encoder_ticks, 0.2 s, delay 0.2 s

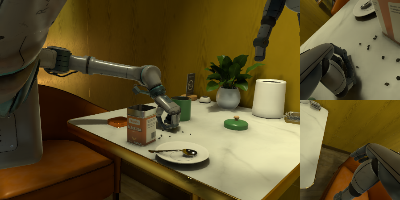R joints 157 62 49 113 67 91 -154, 514 -249 1047, 0 0 -100, 99 -15 0, 93, tips 15 -10 122, 21 103 119, 4 105 123, -13 105 119, -28 102 98. L joints 77 62 93 85 94 65 112, 575 249 746, -2 2 -100, -45 89 3, 0, tips 17 -40 103, 22 -50 102, 6 -35 83, -8 -31 75, -17 -31 67. Torso joints 681. Camera 107 -544 1058, 44 88 -21, 90 -44 2
3831,2758,2611,3333,2807,3083,291,93,15,-10,122,21,103,119,4,105,123,-13,105,119,-28,102,98,2921,2753,3104,3013,3118,2786,3322,0,17,-40,103,22,-50,102,6,-35,83,-8,-31,75,-17,-31,67,681

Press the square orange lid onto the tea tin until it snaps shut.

3831,2758,2611,3333,2807,3083,291,93,15,-10,122,21,103,119,4,105,123,-13,105,119,-28,101,98,2940,2759,3106,3021,3114,2805,3326,0,18,-44,101,20,-49,100,6,-33,77,-8,-29,69,-16,-30,62,681
